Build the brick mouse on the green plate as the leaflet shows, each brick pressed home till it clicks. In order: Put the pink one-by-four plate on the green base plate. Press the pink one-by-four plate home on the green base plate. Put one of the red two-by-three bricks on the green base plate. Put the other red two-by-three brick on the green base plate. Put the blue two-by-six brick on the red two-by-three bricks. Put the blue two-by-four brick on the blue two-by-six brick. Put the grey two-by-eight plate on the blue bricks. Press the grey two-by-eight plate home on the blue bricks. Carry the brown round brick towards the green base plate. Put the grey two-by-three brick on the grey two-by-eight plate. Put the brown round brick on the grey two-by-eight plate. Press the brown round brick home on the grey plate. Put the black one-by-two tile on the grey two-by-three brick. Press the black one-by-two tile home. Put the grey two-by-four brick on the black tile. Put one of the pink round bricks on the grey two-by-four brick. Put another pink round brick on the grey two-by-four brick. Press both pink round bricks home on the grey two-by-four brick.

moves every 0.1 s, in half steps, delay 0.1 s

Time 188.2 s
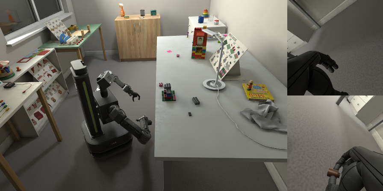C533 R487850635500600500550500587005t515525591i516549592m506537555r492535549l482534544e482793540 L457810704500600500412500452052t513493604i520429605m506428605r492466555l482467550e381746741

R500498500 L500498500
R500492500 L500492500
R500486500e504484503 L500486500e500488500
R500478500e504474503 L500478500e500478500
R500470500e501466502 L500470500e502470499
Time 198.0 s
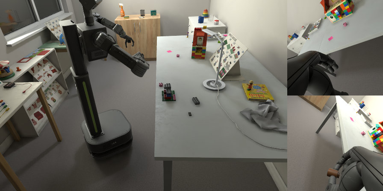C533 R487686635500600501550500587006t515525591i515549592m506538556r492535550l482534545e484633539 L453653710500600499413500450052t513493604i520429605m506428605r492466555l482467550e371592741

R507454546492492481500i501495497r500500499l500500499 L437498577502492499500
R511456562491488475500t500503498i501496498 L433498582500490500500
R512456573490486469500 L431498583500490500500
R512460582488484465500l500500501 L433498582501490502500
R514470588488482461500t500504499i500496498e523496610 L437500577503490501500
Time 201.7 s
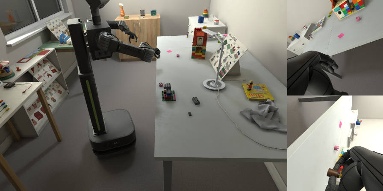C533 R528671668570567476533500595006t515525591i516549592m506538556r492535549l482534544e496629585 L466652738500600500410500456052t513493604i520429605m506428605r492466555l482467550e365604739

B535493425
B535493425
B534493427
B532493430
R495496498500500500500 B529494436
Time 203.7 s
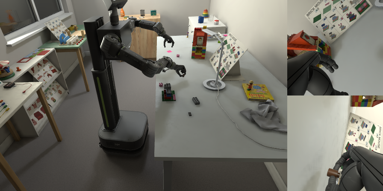C533 R570686599553565445573500569006t515525591i516549592m506538556r492535549l482534544e501636540 L546652690500600500400500501052t513493604i520429605m506428605r492466555l482467550e462604735

R498528501e499506510
R497518499
R499510498
R499508498
hold
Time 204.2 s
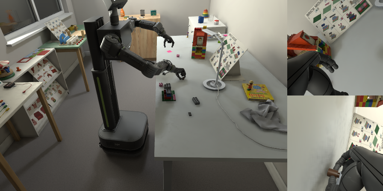C533 R570691600553564444573500569006t515525591i516549592m506538556r492535549l482534544e500638543 L546652690500600500400500501052t513493604i520429605m506428605r492466555l482467550e462604735

R497502499
hold
hold
Rt500502499i500497499r500500501l500500501
R499502498t500501500i500499500r500500501l500500501
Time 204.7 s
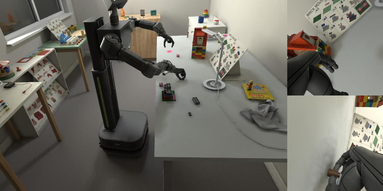C533 R570692600553564444573500569006t515525591i516549592m506538556r492535549l482534545e500639543 L546652690500600500400500501052t513493604i520429605m506428605r492466555l482467550e462604735

Rt500499500i500501500r500500499l500500499
Rt500498500i500501500r500500499l500500499
Rt500498500i500502500
Rt500497500i500503500
Rt500495500i500507499m500500501r500500501l500500501
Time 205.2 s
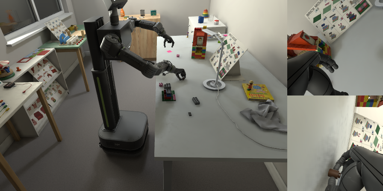C533 R570692600553564444573500569009t515523591i515551592m506538556r492535549l482534544e500639543 L546652690500600500400500501052t513493604i520429605m506428605r492466555l482467550e462604735

Rt499490500i499512499m500499504l501499502
Ri498511499r500500502l501498503
Rt499496500i498507500m500500504
Rm500500503r500500502
Rl500500501
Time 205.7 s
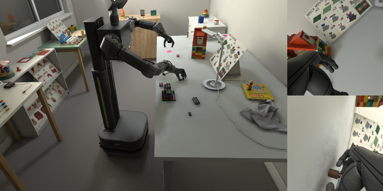C533 R570692600553564444573500569025t514513591i514564591m506537561r492535551l483532547e500639543 L546652690500600500400500501052t513493604i520429605m506428605r492466555l482467550e462604735

Rr500500502l500500501
R499496498l500500501
Rr500500502l500500501
hold
R496498497
Rr500500501l500501501
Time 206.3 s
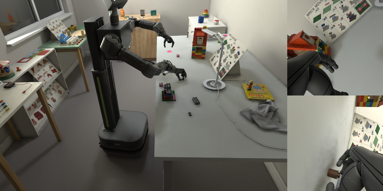C533 R570692600553564444573500569024t514514591i513565591m506537562r492535554l482532549e500639543 L546652690500600500400500501052t513493604i520429605m506428605r492466555l482467550e462604735

hold
Rr500499501
R499496498t500503500i500498500
R497490499t500503499i501497499
R497480499t500502500i500498500
R497474499t500499500i500499500
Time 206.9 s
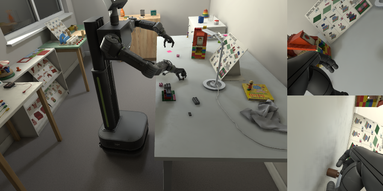C533 R570691600553564444573500569021t514516590i514562591m506537562r492534555l482533550e500639543 L546652690500600500400500501052t513493604i520429605m506428605r492466555l482467550e462604735

R499468498t500502500i500497500m500500499r500500499l500500499
R499462498t500501500i500500501m500500501r500500501l500500501
R499466498505504504500t500502499i500497499m499500500r500500499l501500500
R499474498510514510500t500501500i500500501m500500501r500500501l500500501
R498482496520524516500i500499500
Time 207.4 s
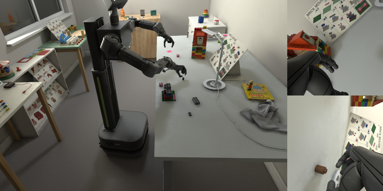C533 R570684599550567445575500567018t514518590i514560591m505537562r492534555l482533550e501636541 L546652690500600500400500501052t513493604i520429605m506428605r492466555l482467550e462604735

R499484494529534521500i500501500
R498486492536540524500
R499486489540544524500e500500509
R499484489544544522500
R499484489544544519500
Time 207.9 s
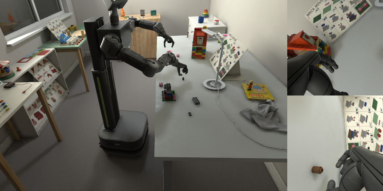C533 R569682598524585453589500545018t514518590i514561591m506537563r492534556l482533550e501637542 L546652690500600500400500501052t513493604i520429605m506428605r492466555l482467550e462604735

R496484488545546516500e501494490
R496486488545546512500e506482478
R495486487545544508500e509474470
R496488488544540506500e507472467
R494490489539534504500e505474468
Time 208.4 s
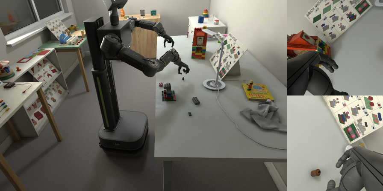C533 R568680597503598481599499512018t514518590i514561591m506537563r492534556l482533550e502634539 L546652690500600500400500501052t513493604i520429605m506428605r492466555l482467550e462604735

R495490491530528502500e504476473
R496492493521520500500e503482480
hold
R498498496504504500500
hold
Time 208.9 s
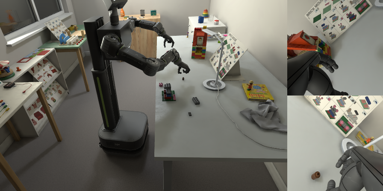C533 R567678596500600500600500495018t514518590i514561591m506537563r492534556l482533550e502630533 L546652690500600500400500501052t513493604i520429605m506428605r492466555l482467550e462604735

hold
R498516505
R499532512
R501544515
R501544515
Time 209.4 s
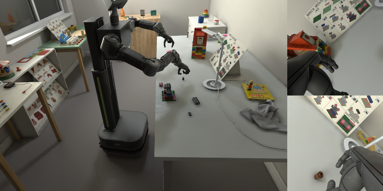C533 R568683598500600500600500494018t514518590i514561591m506537563r492534556l482533550e502632536 L546652690500600500400500501052t513493604i520429605m506428605r492466555l482467550e462604735

R501540511
R501538506
R499532503
R499524503
R500518500
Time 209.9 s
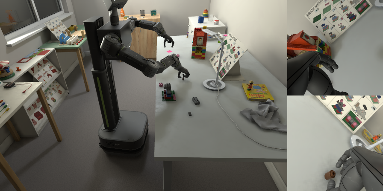C533 R568691600500600500600500495018t514518590i514561591m506537563r492534556l482533550e501635539 L546652690500600500400500501052t513493604i520429605m506428605r492466555l482467550e462604735

hold
R499504498
hold
R496500497
hold
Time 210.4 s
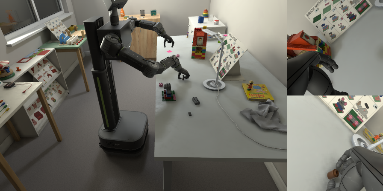C533 R568693600500600500600500495018t514518590i514561591m506537563r492534556l482533550e501636540 L546652690500600500400500501052t513493604i520429605m506428605r492466555l482467550e462604735

hold
Rt500503500i500497500
Rt501505500i501495500
R500496500
Ri501495500
Ri500495500
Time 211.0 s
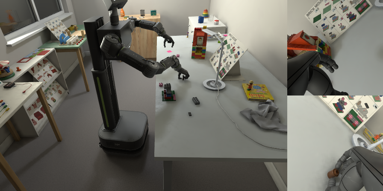C533 R568693600500600500600500495012t514522590i515557591m506537563r492534556l482533550e501636540 L546652690500600500400500501052t513493604i520429605m506428605r492466555l482467550e462604735

Rt500502500i500495500
Rt500502500i500495500
Rt500503500i500495500
Rt500501500i500499500
Rt500501499i500498499m500500499r500500499l500500499
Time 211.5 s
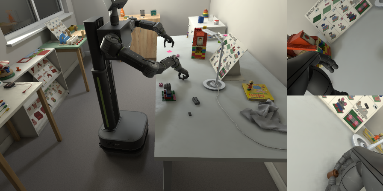C533 R568692600500600500600500494006t514525591i515550592m506537563r492534556l482533550e501636540 L546652690500600500400500501052t513493604i520429605m506428605r492466555l482467550e462604735

Rt501504497i501496497m500500497r500500497l500500498
Rt501506497i501494497l501500498
Rm500500497r500500497l501500498
R497500499t500506498i501493497m500500497l501500498
Rr500500498
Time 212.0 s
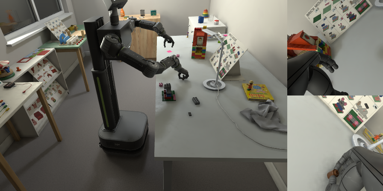C533 R568692600500600500600500495005t515526590i515549591m506537559r492534553l483533548e501636540 L546652690500600500400500501052t513493604i520429605m506428605r492466555l482467550e462604735

Rm500500497r500500498l500500498
Rr500500498
hold
Rm500500498r500500498l500500498
R496496497
R496490497
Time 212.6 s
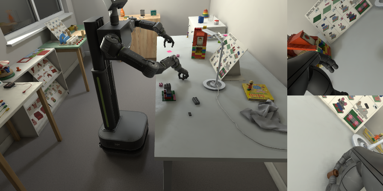C533 R568693600500600500600500495005t515526590i515549591m506537555r492533549l482533545e501636540 L546652690500600500400500501052t513493604i520429605m506428605r492466555l482467550e462604735

R499484498m500501498r500501499l500501499
R499478498e507486496
R499472498
R497466499
R499460498r499501499l500501499
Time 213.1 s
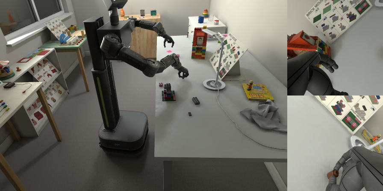C533 R568689600500600500600500495005t515526590i515549591m506538552r492534548l482534543e501634539 L546652690500600500400500501052t513493604i520429605m506428605r492466555l482467550e462604735

R497458499
R499470498
hold
R499494498
hold
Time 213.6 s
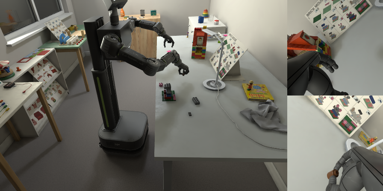C533 R568682600500600500600500495005t515526590i515549591m506538552r491535547l482535543e503632538 L546652690500600500400500501052t513493604i520429605m506428605r492466555l482467550e462604735

R497498499
R495496496
R481482481e499486473
R464464463e499464444
R444450439501500497500e496436413
R430442422e490414397
R417438409499500498500e482392391
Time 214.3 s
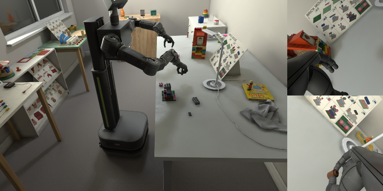C533 R562676593502600500600498495005t515526590i515549591m506538552r491535547l482535543e502623524 L546652690500600500400500501052t513493604i520429605m506428605r492466555l482467550e462604735

R410440401e471378395
R405450396498502501500e457376400
R404464395e440402405
R409480399e425446411
R418490410498500501500e419478421
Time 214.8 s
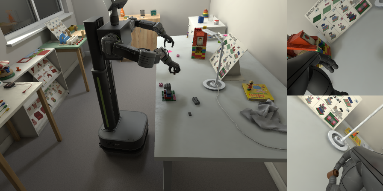C533 R545666573504600499600496494005t515526590i515549591m506538552r491535547l482535543e495603505 L546653690500600500400500501052t513493604i520429605m506428605r492466555l482467550e462604735

R434504429e431494440 Le503498501
R451514447
R470518471
R486512487
hold
